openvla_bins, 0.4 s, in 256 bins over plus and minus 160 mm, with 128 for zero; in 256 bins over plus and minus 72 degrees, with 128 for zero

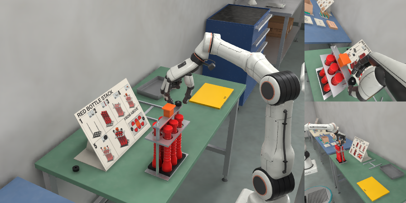R 115 -6 1538, 1 86 50, -100 3 -4, 41, tips 21 35 176, 34 97 178, 9 97 178, -14 57 94, -30 56 85. Base. Camera 1052, 0 -87 -49

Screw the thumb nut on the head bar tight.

128 130 129 127 74 97 77 128 128 128 128 128 128 128 128 128 128 128 128 128 128 128 128 128 128
